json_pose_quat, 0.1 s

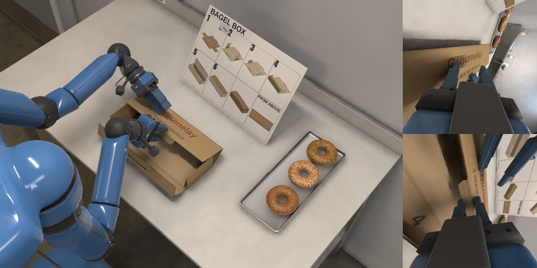R 550 3 79, 68 -1 -73, 73 -1 68, 26. L 618 58 98, 3 -82 -57, 2 -56 82, 47. Base. Camera -57 -720 1356, 44 39 -81, 67 -74 0
{"right": {"position": [0.550, 0.003, 0.079], "rotation": [0.259, 0.663, 0.654, 0.257], "gripper": 0.026}, "left": {"position": [0.618, 0.058, 0.098], "rotation": [0.466, 0.885, 0.018, 0.008], "gripper": 0.047}, "base": [0.000, 0.000, 0.000]}

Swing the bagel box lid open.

{"right": {"position": [0.556, 0.004, 0.075], "rotation": [0.258, 0.663, 0.654, 0.257]}, "left": {"position": [0.619, 0.057, 0.089], "rotation": [0.463, 0.886, 0.018, 0.009], "gripper": 0.050}}
